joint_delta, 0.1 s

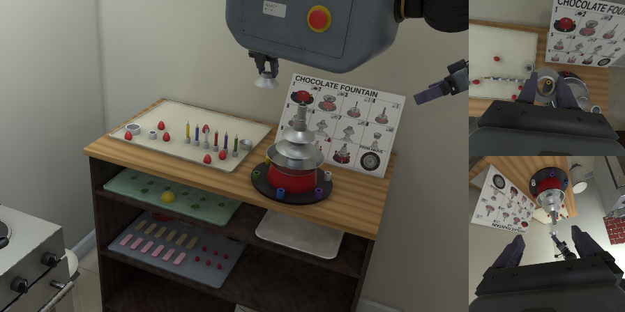R joints -53 116 19 126 -9 21 60, 376 -182 429, 7 76 -64, -100 9 0, 94. L joints 64 76 -91 131 -52 -46 -44, 413 328 349, 50 6 -86, 12 -99 0, 38. Torso joints 767. Base. Camera -896 -429 861, 73 48 -49, 58 -81 7

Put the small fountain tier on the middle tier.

R500500500500500500500500 L509452510529434480557491 B500500500
